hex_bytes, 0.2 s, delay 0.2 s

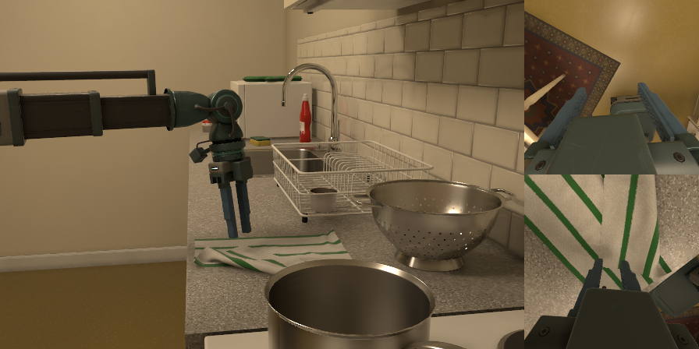R -48 315 926, 12 99 -10, -65 1 -76, 27. L -1076 318 1416, 0 100 0, 99 0 14, 80. Camera 361, 0 22 98, 100 1 0

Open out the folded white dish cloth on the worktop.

7F47FF7FE800800800A98800801800800800800000
